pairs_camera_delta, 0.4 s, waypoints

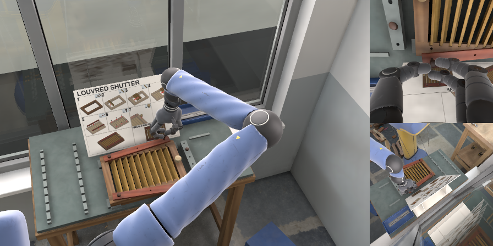R -90 51 1705, -18 64 74, -94 12 -33, 0, tips 0 -12 159, 15 17 161, -15 3 158. Base. Camera 1386, 3 -67 -74

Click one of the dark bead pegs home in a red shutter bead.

position x=+7 y=+16 z=-12 thumb thumb_x=+0 thumb_y=+6 thumb_z=-4 index index_x=+0 index_y=-11 index_z=-5 middle middle_x=+0 middle_y=+0 middle_z=+0 | base forward=+0 left=+0 turn_left=+0.0
